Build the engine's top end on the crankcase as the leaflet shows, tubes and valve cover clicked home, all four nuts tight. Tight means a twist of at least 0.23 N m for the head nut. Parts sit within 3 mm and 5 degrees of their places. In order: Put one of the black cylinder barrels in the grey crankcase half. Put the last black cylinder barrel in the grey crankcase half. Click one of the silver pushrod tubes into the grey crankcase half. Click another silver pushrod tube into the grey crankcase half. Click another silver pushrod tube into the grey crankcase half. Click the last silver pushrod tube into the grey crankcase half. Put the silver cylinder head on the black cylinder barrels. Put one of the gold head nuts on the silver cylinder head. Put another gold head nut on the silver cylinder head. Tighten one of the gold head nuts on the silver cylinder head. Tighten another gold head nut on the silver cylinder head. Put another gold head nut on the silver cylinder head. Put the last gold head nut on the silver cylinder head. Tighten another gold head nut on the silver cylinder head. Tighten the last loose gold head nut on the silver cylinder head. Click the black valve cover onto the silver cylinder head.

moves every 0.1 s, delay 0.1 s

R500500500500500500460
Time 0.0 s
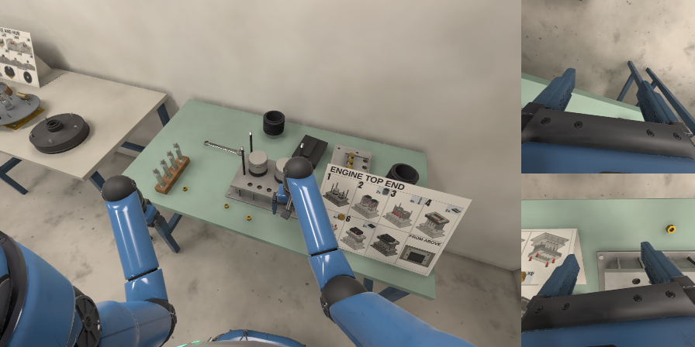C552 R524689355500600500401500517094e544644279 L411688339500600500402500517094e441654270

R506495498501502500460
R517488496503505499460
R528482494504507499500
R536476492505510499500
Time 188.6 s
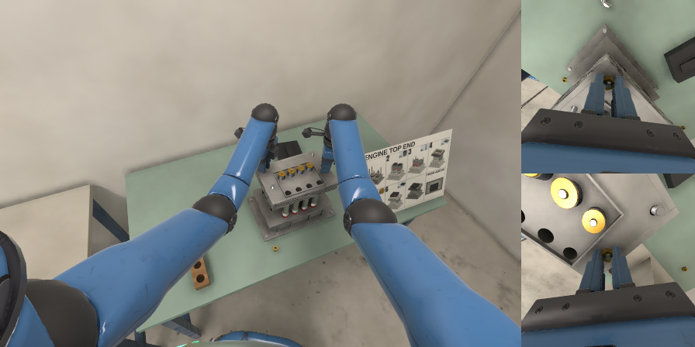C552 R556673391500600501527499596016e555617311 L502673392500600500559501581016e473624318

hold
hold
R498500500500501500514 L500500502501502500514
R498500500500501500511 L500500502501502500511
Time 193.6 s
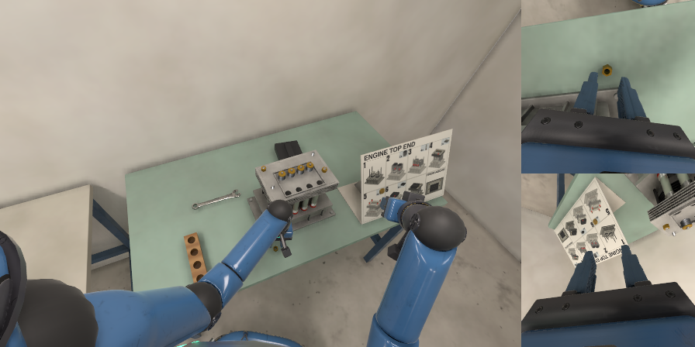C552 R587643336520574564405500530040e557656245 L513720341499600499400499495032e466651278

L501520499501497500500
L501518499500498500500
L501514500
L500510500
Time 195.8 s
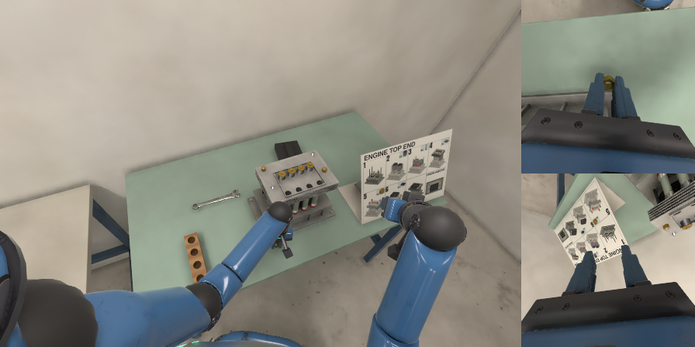C552 R587643336520574564405500530040e557656245 L514721340500600500401500490016e466651277

hold
hold
R498502502497493495492 L498488500
R495504505493485489500 L496475501501500500500
R492505508491478484500 L488468504504501500500
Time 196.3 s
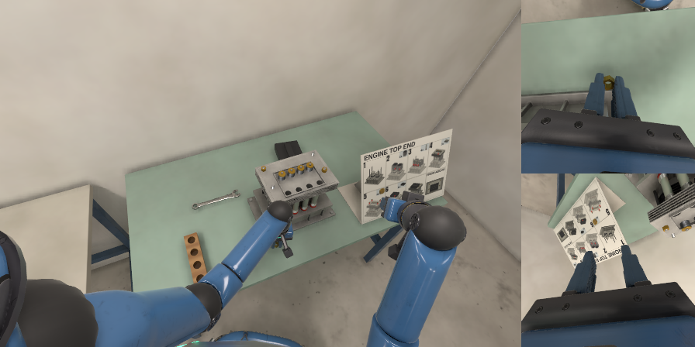C552 R586644336519575563403506522040e558655247 L513717340500600500401500490016e465652276

R490505509490473482500 L480465506507502500500
R489506509489471481500 L472463508509502500500
R489505510489470481500 L468462510511502500500
R490506510490469481500 L465462511512502501500
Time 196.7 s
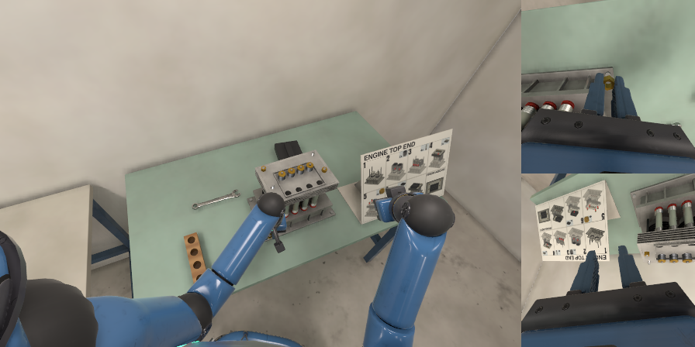C552 R582646341516580558408533479032e558655252 L504701343501599512400502492016e458654269

R490506510490469482500 L464462511512502501500
R490506509490469482500 L465462511512502501500
R490506509491468483500 L466462510512502501500
R489507509491467484500 L465461510512502501500
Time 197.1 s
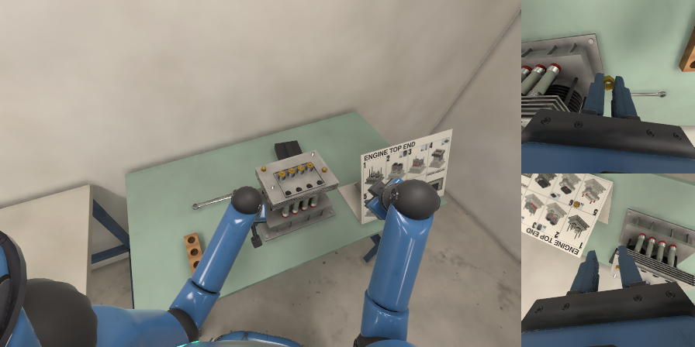C552 R578649345513585552440548436032e559653258 L489684348502596530400503496016e453656263

R489506509492467484500 L464461510512501501500
R490506509492467485500 L464462510512501501500
R490505510492467485500 L465462510512502502500
R490506510493468486500 L465461510512502502500
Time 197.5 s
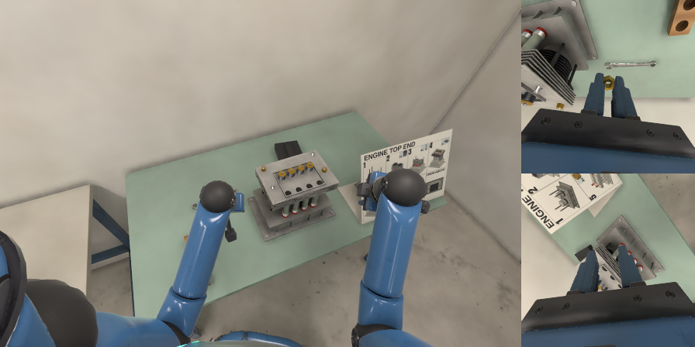C552 R573652350508589546492546412032e559652264 L473667352502589546400502499016e450656260

R490506509494469487500 L466461511512502501500
R492504507495475490500 L467462511512501501500
R495502505497482494500 L468465509511501501500
R498502502498491497500 L475472507508501501500
